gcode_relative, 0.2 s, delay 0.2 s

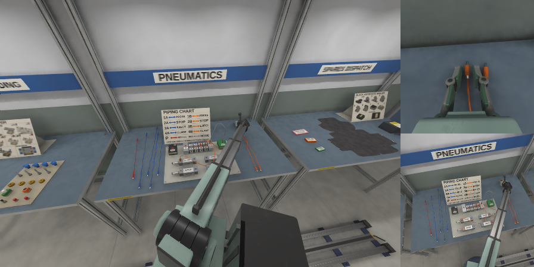R -79 -1118 18, 31 -76 -57, -93 -37 0, 25. Base. Camera -23 90 852, 20 -74 -65, -96 -27 0

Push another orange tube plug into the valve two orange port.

G91 G1 X0.0 Y0.0 Z0.0 A0.0 B0.0 C0.0 S7.7
